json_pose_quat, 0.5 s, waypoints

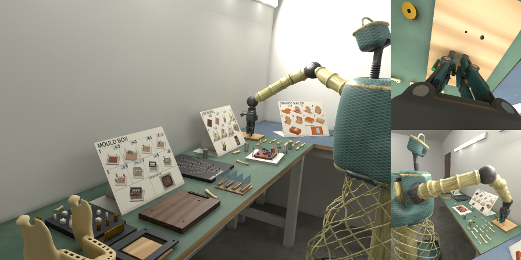R 903 -359 914, 0 0 -100, 13 -99 0, 13. Base. Camera -273 1917 1487, 58 -78 -22, -79 -61 4
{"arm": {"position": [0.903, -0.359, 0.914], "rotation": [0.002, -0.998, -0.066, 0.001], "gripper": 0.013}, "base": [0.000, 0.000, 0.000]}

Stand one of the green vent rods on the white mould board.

{"arm": {"position": [0.903, -0.359, 0.930], "gripper": 0.000}}
